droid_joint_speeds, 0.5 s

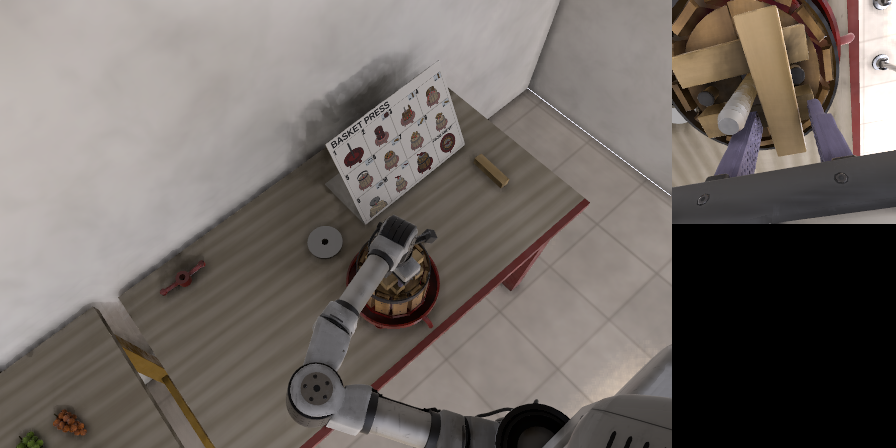R joints -42 101 97 115 83 80 19, 674 -113 944, 0 1 -100, -100 0 0, 44. Torso joints 688. Base. Camera 360 211 2147, 38 -23 -90, -64 -77 -8

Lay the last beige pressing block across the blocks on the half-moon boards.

[-0.09, 0.11, -0.20, 0.25, -0.14, 0.08, 0.15, 0.60, 0.000, 0.000, 0.000, 0.000]
